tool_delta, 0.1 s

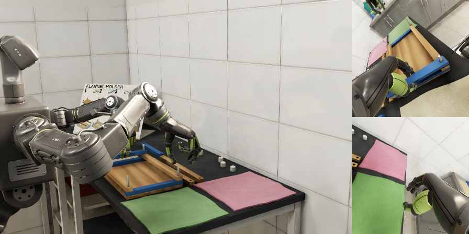R 6 372 1122, 0 100 0, 99 0 16, 32, tips 15 24 124, 24 70 125, 7 71 125, -10 40 66, -21 39 59. L -235 490 1573, -1 100 -2, -48 2 88, 16, tips 16 -32 124, 24 -63 126, 7 -63 125, -10 -43 56, -22 -42 51. Base. Camera 549, -1 21 98, 100 3 0

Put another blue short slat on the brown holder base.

R500500500500500500501t500500500i500500500m500500500r500500500l501500500 L499500502500500500485t503476491i498512496m499511495r500501500l500500500 B500500500
